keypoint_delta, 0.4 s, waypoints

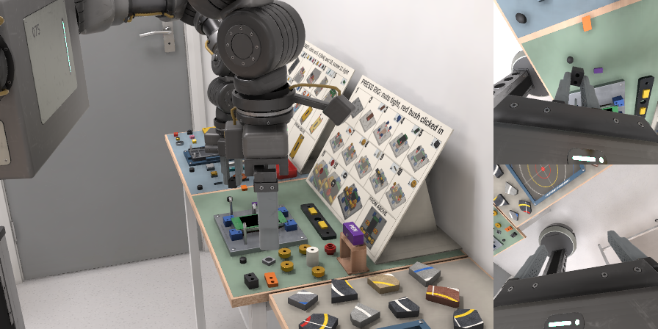R 9 356 694, 0 100 0, -2 0 -100, 110. L -64 634 1422, 0 100 0, 96 0 -27, 19. Base. Camera 699, -2 39 92, 100 5 0

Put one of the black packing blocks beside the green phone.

R500500499500500501500501501 L540485421482500512517500485 B500500500
